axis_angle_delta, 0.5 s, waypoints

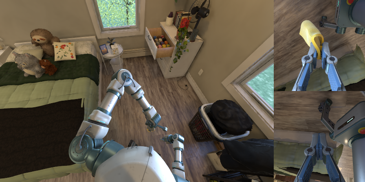R 335 -113 581, -7 45 -89, -85 -50 -19, 0. L 309 22 833, -4 -1 -100, -100 0 4, 7. Base. Head 25 55. Camera 69 27 1679, 52 24 -82, 42 -91 0

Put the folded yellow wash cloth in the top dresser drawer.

right position: -0.1 0.0 0.0; rotation: -0.25 -0.91 0.33 0.2
left position: -0.1 0.0 0.0; rotation: -0.07 -0.36 0.93 0.2; gripper: 0.5
base: 11.5 1.4 6.6
